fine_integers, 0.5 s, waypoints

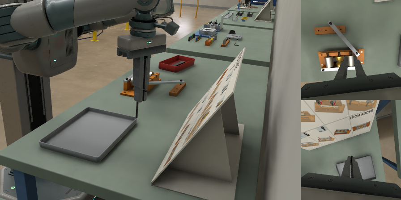R 694 -419 156, 0 0 -100, -39 -92 0, 4. L 533 -28 90, -1 1 -100, 9 -100 -1, 24. Base. Camera 986 -1113 467, -33 86 -39, 93 37 5
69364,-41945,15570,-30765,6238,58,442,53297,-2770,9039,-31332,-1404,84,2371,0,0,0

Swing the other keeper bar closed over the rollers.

69354,-41976,15565,-30763,6241,61,0,58340,-217,9046,-26267,-17105,37,2371,-2,-25,1
